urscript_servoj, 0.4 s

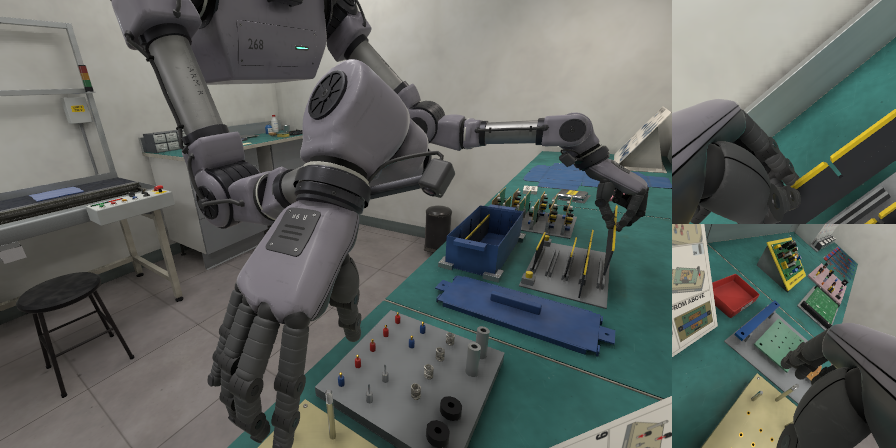R joints 15 -1 97 -39 -104 72, 466 -369 213, 0 0 -100, 11 -99 0, 96, tips 15 -12 123, 26 105 124, 5 106 125, -16 106 122, -40 102 103. L joints 34 11 58 17 -53 -12, 667 367 131, 5 0 -100, -100 6 -5, 0, tips 15 -41 123, 21 -52 126, 5 -52 124, -12 -43 55, -28 -40 51. Torso joints 588. Base. Camera 621 -521 427, -59 72 -36, 79 62 -6
servoj([0.2561, -0.0169, 1.6964, -0.6817, -1.8087, 1.2513]) # right
rq_move(0) # right
set_thumb([0.015, -0.012, 0.123]) # right
set_index([0.026, 0.105, 0.124]) # right
set_middle([0.005, 0.106, 0.125]) # right
set_ring([-0.016, 0.106, 0.122]) # right
set_little([-0.040, 0.102, 0.103]) # right
servoj([0.5900, 0.1961, 1.0122, 0.2927, -0.9269, -0.2075]) # left
rq_move(255) # left
set_thumb([0.015, -0.041, 0.123]) # left
set_index([0.021, -0.052, 0.126]) # left
set_middle([0.005, -0.052, 0.124]) # left
set_ring([-0.012, -0.043, 0.055]) # left
set_little([-0.028, -0.040, 0.051]) # left
set_torso([0.588])
set_base([0.000, 0.000, 0.0000])

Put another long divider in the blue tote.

servoj([0.2540, -0.0168, 1.6984, -0.6824, -1.8089, 1.2509]) # right
servoj([0.4589, 0.2282, 1.3126, 0.2962, -1.0909, -0.1353]) # left
set_thumb([0.020, -0.073, 0.106]) # left
set_index([0.019, -0.033, 0.116]) # left
set_middle([0.005, -0.037, 0.115]) # left
set_ring([-0.012, -0.042, 0.056]) # left
set_little([-0.027, -0.040, 0.051]) # left
